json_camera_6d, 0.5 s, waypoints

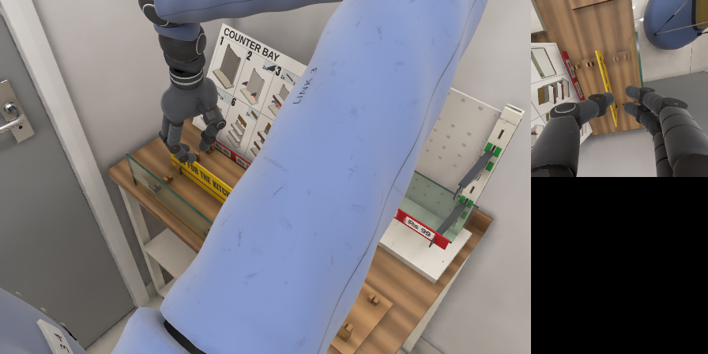R -147 -63 988, -3 64 77, -84 40 -36, 16, tips 0 -20 177, 15 18 178, -15 18 178. Camera 934, 0 -66 -75
{"arm": {"position": [-0.147, -0.063, 0.988], "rotation": [0.537, 0.659, -0.526, -0.843, 0.397, -0.364], "gripper": 0.016, "thumb": [0.000, -0.020, 0.177], "index": [0.015, 0.018, 0.178], "middle": [-0.015, 0.018, 0.178]}}

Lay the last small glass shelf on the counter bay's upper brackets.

{"arm": {"position": [-0.223, -0.018, 1.022], "rotation": [0.727, 0.510, -0.459, -0.686, 0.518, -0.512], "gripper": 0.015, "thumb": [0.000, -0.019, 0.177], "index": [0.015, 0.018, 0.178], "middle": [-0.015, 0.018, 0.178]}}
